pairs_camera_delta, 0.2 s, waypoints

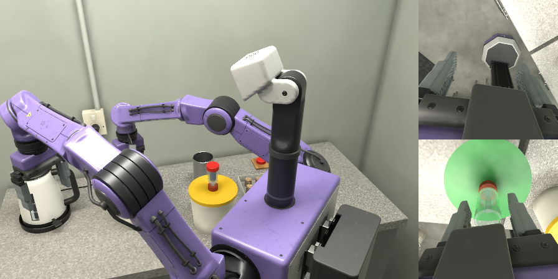R -269 102 1342, 1 86 51, 85 -28 45, 60. L -383 124 913, 2 86 50, 55 -43 72, 94. Base. Camera 977, -2 -86 -50

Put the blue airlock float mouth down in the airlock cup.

R: position x=+0 y=-4 z=-2 rotation rx=-0.5 ry=+0.3 rz=-0.4 | L: position x=+0 y=+0 z=+0 | base forward=+0 left=+0 turn_left=+0.0
